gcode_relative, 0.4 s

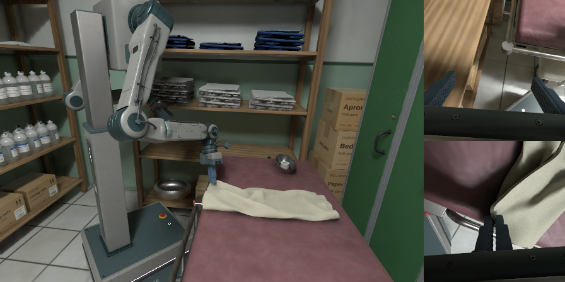R 208 -429 721, -10 -33 -94, -8 -94 34, 4. L 312 145 872, 57 -45 -69, -62 -78 0, 110. Camera -334 -1102 1199, 59 74 -33, 79 -61 2

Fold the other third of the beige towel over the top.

T1 G91 G1 X1.8 Y1.7 Z-3.1 A-0.1 B-0.1 C0.2 S2.5
